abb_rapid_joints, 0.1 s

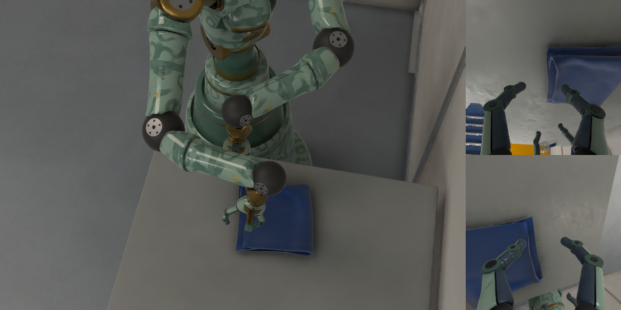R joints 63 41 -50 82 46 -116 154, 452 -288 100, -9 -35 -93, -62 -71 33, 39, tips 0 -25 96, 0 25 97. L joints 81 -17 -91 75 63 -80 -37, 340 -222 91, 20 -18 -96, 65 76 -1, 39, tips 0 25 96, 0 -25 97. Torso joints 327. Camera 1001 -619 1479, -43 26 -86, 55 83 -3
T_ROB_R: MoveAbsJ [62.5,40.6,-50.4,82.1,46.0,-115.7,153.9], vmax, fine, tool0;
T_ROB_R: g_MoveTo 39.5;
T_ROB_R: Set_thumb [0.0,-25.4,96.4];
T_ROB_R: Set_index [0.0,24.9,96.8];
T_ROB_L: MoveAbsJ [80.8,-17.1,-90.8,75.4,62.9,-79.8,-37.0], vmax, fine, tool0;
T_ROB_L: g_MoveTo 39.4;
T_ROB_L: Set_thumb [0.0,25.3,96.3];
T_ROB_L: Set_index [0.0,-25.0,96.9];
Set_torso [327.2];

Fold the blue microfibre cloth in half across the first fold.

T_ROB_R: MoveAbsJ [62.6,46.7,-45.2,90.5,51.8,-115.0,155.3], vmax, fine, tool0;
T_ROB_R: g_MoveTo 39.6;
T_ROB_R: Set_thumb [0.0,-25.7,96.5];
T_ROB_R: Set_index [0.0,25.9,96.9];
T_ROB_L: MoveAbsJ [85.6,-13.8,-85.7,77.0,68.0,-84.5,-40.7], vmax, fine, tool0;
T_ROB_L: g_MoveTo 39.2;
T_ROB_L: Set_thumb [0.0,25.3,96.5];
T_ROB_L: Set_index [0.0,-25.2,96.6];
Set_torso [326.4];
